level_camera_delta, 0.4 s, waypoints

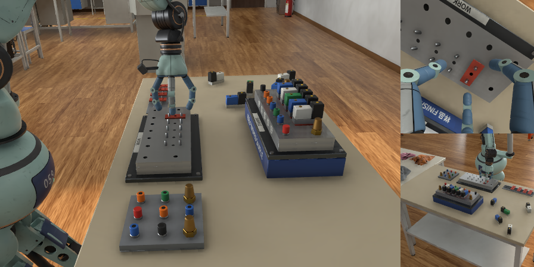R -85 394 976, 1 98 -21, -2 21 98, 83, tips 0 -48 146, 43 25 147, -43 25 147. Base. Camera 1294, -1 44 90, 100 2 0

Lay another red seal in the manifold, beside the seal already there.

R453493638500499500499t500500500i500499500m501500500
